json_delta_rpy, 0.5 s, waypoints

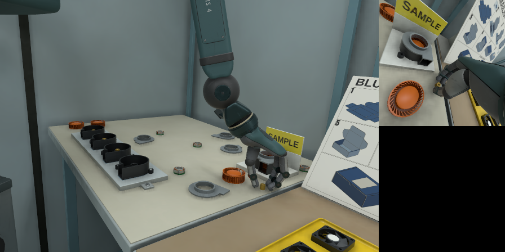R 246 -546 17, 0 0 -100, 30 -96 0, 17, tips 15 31 124, 24 63 126, 6 63 126. Base. Camera -354 -562 286, 92 31 -24, 33 -94 5

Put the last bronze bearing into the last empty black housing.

{"arm": {"position": {"x": 0.0, "y": 0.1, "z": 0.0}, "rotation": {"roll": 0.0, "pitch": 0.1, "yaw": 0.0}, "grip": 0.00, "thumb": {"thumb_x": -0.4, "thumb_y": 5.9, "thumb_z": 0.1}, "index": {"index_x": 0.1, "index_y": -12.0, "index_z": -0.8}, "middle": {"middle_x": 0.0, "middle_y": -11.4, "middle_z": 0.1}}}
